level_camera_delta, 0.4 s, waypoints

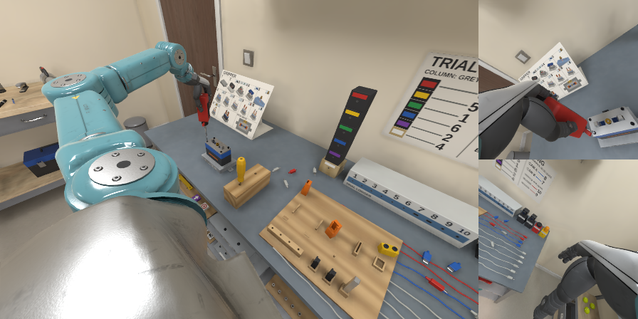R 502 180 -318, 0 100 0, 87 0 49, 96, tips 15 -12 123, 21 106 124, 4 106 125. L -146 311 702, -3 100 2, -47 1 -88, 34, tips 26 -21 124, 19 -72 126, 5 -68 125. Base. Head 61 40. Camera 585, 0 65 76, 100 0 0

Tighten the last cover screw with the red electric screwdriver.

R500500501t500500500 L502500502500466500487t483483496i502514497m500502499 B500500500
